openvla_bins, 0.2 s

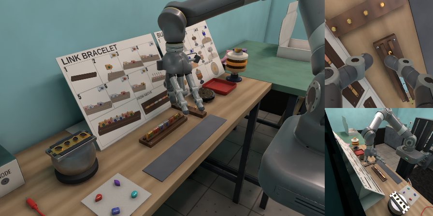R 49 -29 886, 4 91 40, 42 35 -84, 17, tips 0 -22 176, 30 120 161, 0 19 178, -30 125 157. Camera 473, 0 -88 -48

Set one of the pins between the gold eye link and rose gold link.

129 118 146 128 180 157 30 128 128 128 128 127 129 128 128 128 128 128 128
